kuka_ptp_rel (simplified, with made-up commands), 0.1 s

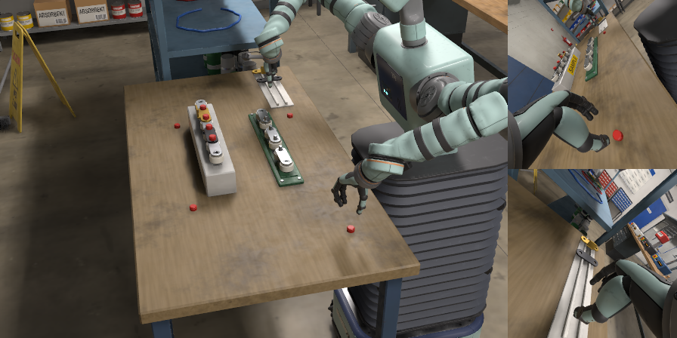R joints 127 93 -129 127 -135 121 -60, 366 -413 77, -1 -1 -100, -36 -93 1, 29, tips 12 10 104, 13 68 106, 6 36 62. L joints 49 125 -59 133 152 -37 -54, 344 332 74, 0 -1 -100, -51 86 -1, 37, tips 13 -15 104, 20 -64 105, 5 -63 105. Torso joints 190. Base. Camera 771 1465 936, -15 -83 -53, -98 20 -4

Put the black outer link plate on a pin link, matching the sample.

R: PTP_REL {A1 -1.32, A2 4.71, A3 0.78, A4 -0.18, A5 -4.47, A6 -0.79, A7 -6.48}
R: GRIP(29.6)
L: PTP_REL {A1 0.17, A2 0.15, A3 -0.01, A4 -0.02, A5 0.27, A6 -0.17, A7 -0.08}
L: GRIP(36.7)
SET_torso({t1 -0.9})
